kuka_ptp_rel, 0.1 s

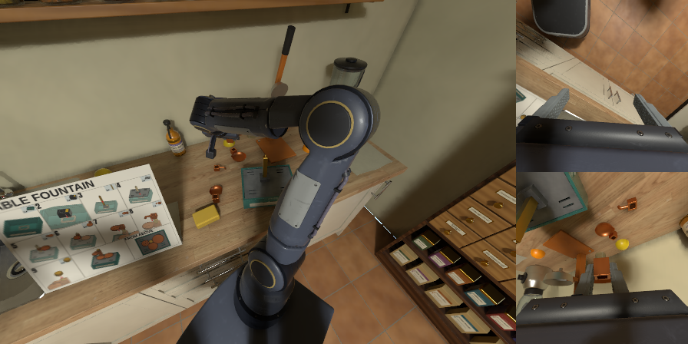R joints 5 -1 0 107 -61 61 80, 420 -438 233, 29 -56 -77, 89 46 -1, 25. L joints 16 6 0 89 -20 80 -14, 392 398 213, 0 0 -100, 0 100 0, 110. Torso joints 536. Base. Head -54 48. Camera 18 -64 638, 39 -54 -74, -81 -59 0

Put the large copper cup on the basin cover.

R: PTP_REL {A1 -0.04, A2 -0.10, A3 0.10, A4 -0.18, A5 -0.31, A6 2.45, A7 2.81}
R: GRIP(0.0)
